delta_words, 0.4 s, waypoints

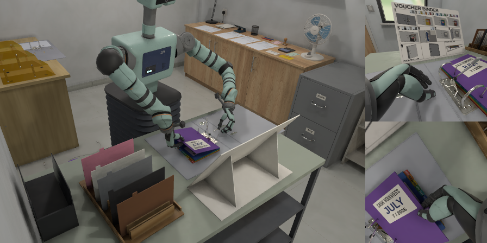R 18 750 1029, 63 51 59, -36 86 -36, 2, tips 13 31 104, 17 46 105, 5 45 106. L 213 765 1162, -57 71 -43, -60 0 80, 13, tips 13 -26 105, 18 -52 105, 4 -53 105. Base. Camera 1601, 2 53 85, 100 -3 0

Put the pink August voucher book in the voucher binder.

R left 18 up 4 near 13 tipnear 3 ccw 10 tipleft 3 open 12t500496500i501507500m499509499 L left 1 tipaway 0 open 1t500500500i500500500m500500500 B500500500
